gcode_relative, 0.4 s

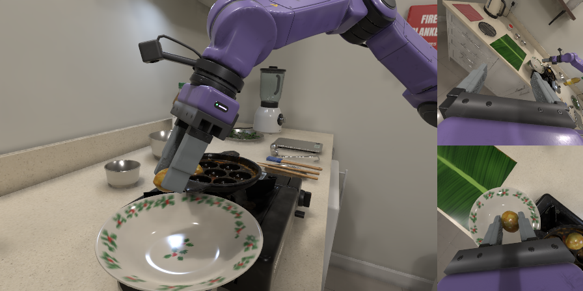R 702 -211 187, 44 3 -90, 6 -100 0, 35. L 435 425 361, 77 -50 -41, -32 -85 42, 94. Camera 763 110 319, -35 -90 -26, -93 35 5

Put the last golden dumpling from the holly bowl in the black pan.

T1 G91 G1 X-59.3 Y-70.3 Z3.7 A-0.1 B0.8 C-8.1 S33.6
